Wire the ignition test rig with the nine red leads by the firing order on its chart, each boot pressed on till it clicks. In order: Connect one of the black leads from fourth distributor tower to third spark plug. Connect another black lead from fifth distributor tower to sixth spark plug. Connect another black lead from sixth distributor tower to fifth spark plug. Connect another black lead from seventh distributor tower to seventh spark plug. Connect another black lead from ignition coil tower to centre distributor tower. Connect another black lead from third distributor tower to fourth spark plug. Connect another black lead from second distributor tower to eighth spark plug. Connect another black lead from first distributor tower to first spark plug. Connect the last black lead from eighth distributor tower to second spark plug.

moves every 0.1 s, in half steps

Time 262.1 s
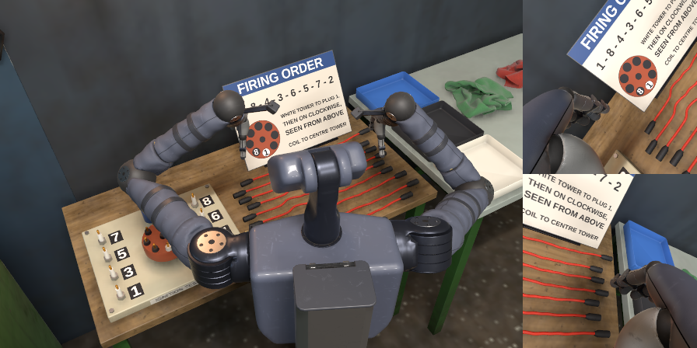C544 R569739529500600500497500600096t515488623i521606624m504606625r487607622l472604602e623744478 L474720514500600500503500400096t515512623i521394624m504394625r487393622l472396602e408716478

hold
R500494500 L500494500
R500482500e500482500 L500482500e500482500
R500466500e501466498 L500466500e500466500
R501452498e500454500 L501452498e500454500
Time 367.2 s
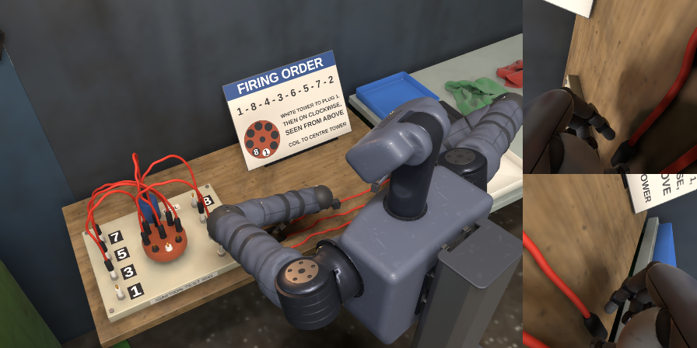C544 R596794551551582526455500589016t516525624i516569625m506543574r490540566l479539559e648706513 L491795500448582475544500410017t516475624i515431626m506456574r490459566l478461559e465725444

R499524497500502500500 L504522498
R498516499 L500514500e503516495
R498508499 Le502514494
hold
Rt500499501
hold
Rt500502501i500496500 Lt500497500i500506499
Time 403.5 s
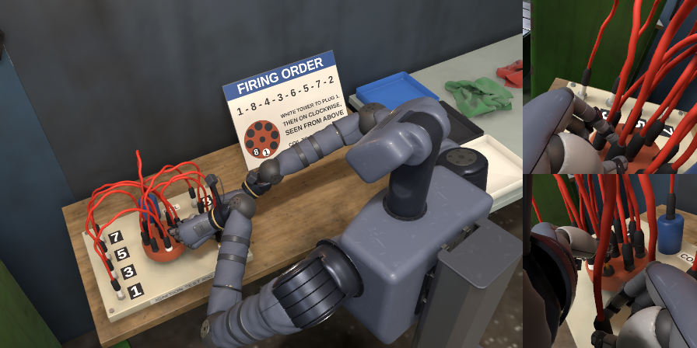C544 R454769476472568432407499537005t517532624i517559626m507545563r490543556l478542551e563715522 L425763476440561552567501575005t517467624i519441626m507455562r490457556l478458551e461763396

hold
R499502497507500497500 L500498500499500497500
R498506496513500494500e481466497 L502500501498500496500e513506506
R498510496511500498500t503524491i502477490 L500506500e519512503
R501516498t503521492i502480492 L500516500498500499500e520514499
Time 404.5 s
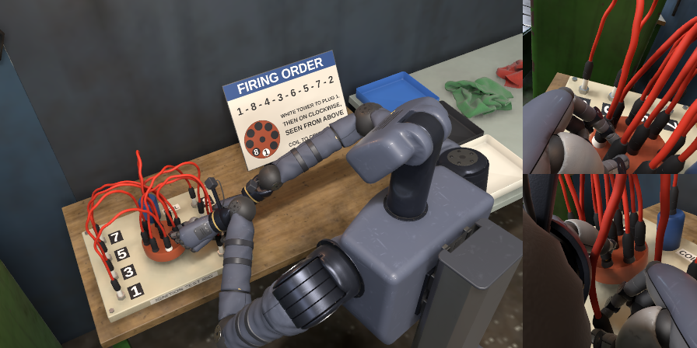C544 R453775476472572437407497537004t520533624i519559626m507545563r490543556l478542551e560714521 L425768476441562552566501575004t519467624i518440626m507455562r490457556l478458551e468768396

R502534497t501534483i504465480 L501532503t503470486i505532483e522514496
R502534497t503538480i507461477 L501530506t503466483i508535480e521514497
Rt502541477i509458473 Lt501462480i508538476e520512499
R502522497 L499518504t500461479i508540475
R499514497 L499510504e518510505
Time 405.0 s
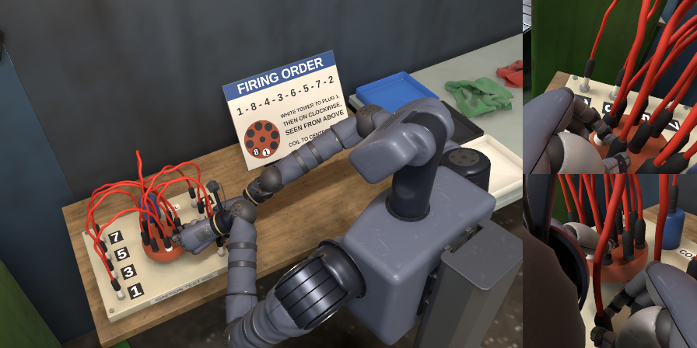C544 R454776475472572437407496537002t519535623i516561626m507545563r490543556l478542551e560715521 L425769476440561552566501575003t521466623i516440625m507455562r490457556l478458551e472770396

R499508497t502539478 L501506506e522510507
R499504497 L499502504e517506507
R499504497 L501502503t501463479i508542474e509502504
hold
hold
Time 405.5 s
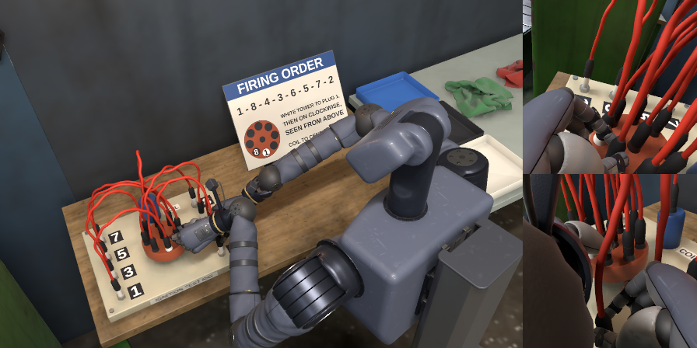C544 R453775475473572437407498537003t518535623i516560625m507545563r490543556l478542551e561714521 L425769476441562551566501575003t520465623i516439625m507455562r490457556l478458551e475772397

hold
R501504498t501522491i504476490 L502502501t501480492i504524490
R503502499t501500500i500499500 L503500499t500501500i500501500
R509494508498498499500t500499500i499502500 L509494494t500501500i500498500
R514482519496500499500t499498500i497503500 L517484482501504498500t500502500i500497500
R530466534491502503500t500497499i499502499 L520474458503510499500t500503500i500497500e518516462
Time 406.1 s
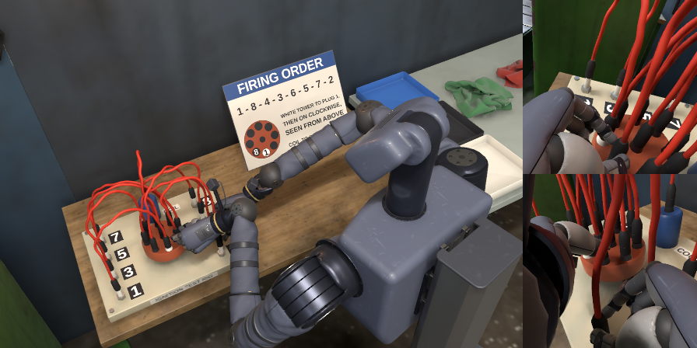C544 R455774478473572436407499537006t519533624i517563626m507545563r490543556l478542551e562712522 L427767474442563552567501574006t520467623i515437626m507455562r490457556l478458551e475772396

R548454539482502505500t499492500i499506499m500500502r500499502l500499501 L519468438502516501500t499507500i500494500m500500502r500501502l500501501e535524439
R562454526478502507500t498493501m500499507r501496503l501497503 L510474427502526501500t497507501m500503504r500503503l501503503e527520412
R568464506480502508500t497495501i499504500m500498508r500499505l500499503 L495484425500534500500t497505501m500502507r500502506l501502505e501506386
R564474494491504503500m500499507r500499503l500500504 L483492428498538499500t497502501m500501507r500501504e480488374
R557482490498504499500m500500505r500501505l501499505e537438517 L477496434498538499500t498501500m500500506l500500503e471472373
